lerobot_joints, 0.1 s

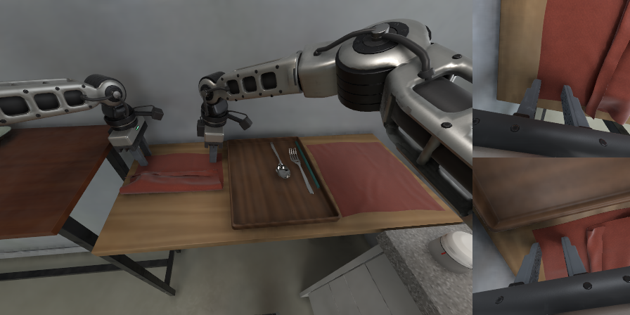R joints 100 0 -120 62 -61 64 -37, 519 30 19, 0 12 -99, -100 1 0, 32. L joints 96 41 -109 79 -80 74 -54, 524 237 19, 0 -5 -100, -100 1 0, 32. Torso joints 431. Base. Head -5 45. Camera 121 -7 396, 70 -6 -71, -9 -100 0
{"right_j1.pos": 100.3, "right_j2.pos": 0.3, "right_j3.pos": -119.8, "right_j4.pos": 61.8, "right_j5.pos": -61.0, "right_j6.pos": 64.0, "right_j7.pos": -36.8, "right_grip.pos": 29, "left_j1.pos": 96.3, "left_j2.pos": 40.5, "left_j3.pos": -109.2, "left_j4.pos": 79.5, "left_j5.pos": -80.1, "left_j6.pos": 74.3, "left_j7.pos": -54.0, "left_grip.pos": 29, "t1.pos": 430.7, "forward.pos": 0.0, "left.pos": 0.0, "turn_left.pos": 0.0, "pan.pos": -5.0, "tilt.pos": 45.0}

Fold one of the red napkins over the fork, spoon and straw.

{"right_j1.pos": 100.1, "right_j2.pos": 0.2, "right_j3.pos": -119.8, "right_j4.pos": 61.6, "right_j5.pos": -61.1, "right_j6.pos": 63.9, "right_j7.pos": -36.9, "right_grip.pos": 29, "left_j1.pos": 96.0, "left_j2.pos": 40.5, "left_j3.pos": -109.2, "left_j4.pos": 79.4, "left_j5.pos": -80.2, "left_j6.pos": 74.1, "left_j7.pos": -54.0, "left_grip.pos": 29, "t1.pos": 430.7, "forward.pos": -0.1, "left.pos": 0.1, "turn_left.pos": 0.0, "pan.pos": -5.0, "tilt.pos": 45.0}
